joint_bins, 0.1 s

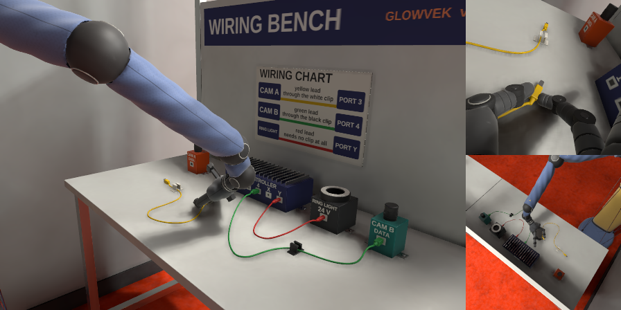R joints 62 56 -99 60 -30 55 98, 795 -474 26, 14 83 -55, 96 3 29, 67, tips 0 -26 173, 15 127 155, -15 0 170. Torso joints 930. Base. Camera 87 -1428 518, 63 73 -28, 76 -65 1

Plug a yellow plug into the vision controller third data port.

128 129 128 129 128 127 128 87 128 128 128 128 128 128 128 128 128 128 128 128 128
